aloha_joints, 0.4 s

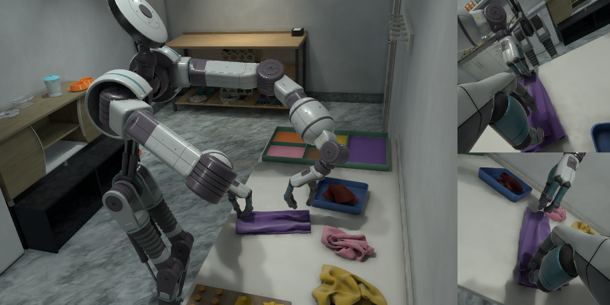R joints 92 36 -126 137 18 -92 126, 414 -82 38, 0 0 -100, 98 -18 0, 0, tips 21 51 152, 29 72 155, 5 68 153. L joints 103 6 -119 62 -45 83 53, 657 -62 87, 0 0 -100, 99 15 0, 35, tips 22 -31 153, 29 -86 154, 6 -87 154. Torso joints 529. Base. Camera 716 -1452 1024, -21 87 -45, 98 20 -7
[1.797, 0.110, -2.082, 1.090, -0.788, 1.454, 0.917, 0.29, 0.022, -0.031, 0.153, 0.029, -0.086, 0.154, 0.006, -0.087, 0.154, 1.607, 0.637, -2.198, 2.393, 0.311, -1.610, 2.206, 0.00, 0.021, 0.051, 0.152, 0.029, 0.072, 0.155, 0.005, 0.068, 0.153, 0.529, 0.000, 0.000, 0.000]

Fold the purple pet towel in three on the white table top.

[1.755, 0.103, -2.094, 1.097, -0.835, 1.439, 0.871, 0.26, 0.022, -0.032, 0.153, 0.029, -0.085, 0.154, 0.006, -0.085, 0.154, 1.605, 0.636, -2.198, 2.391, 0.311, -1.609, 2.206, 0.00, 0.025, 0.077, 0.140, 0.029, 0.049, 0.145, 0.006, 0.061, 0.150, 0.530, 0.000, 0.000, 0.000]
